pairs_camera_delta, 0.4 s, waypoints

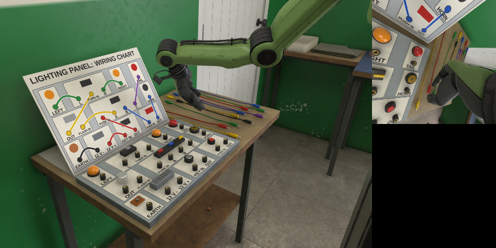R 49 -58 990, 69 72 10, -20 5 98, 12, tips 15 28 124, 16 66 125, 7 43 74, -10 40 66. Camera 1332, 1 -88 -47

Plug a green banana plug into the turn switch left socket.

position x=+51 y=-3 z=+50 rotation rx=+9.2 ry=+23.5 rz=+2.1 grip=+1 thumb thumb_x=-1 thumb_y=-1 thumb_z=+0 index index_x=-1 index_y=+1 index_z=+0 middle middle_x=+0 middle_y=+1 middle_z=+0 ring ring_x=+0 ring_y=+1 ring_z=+0
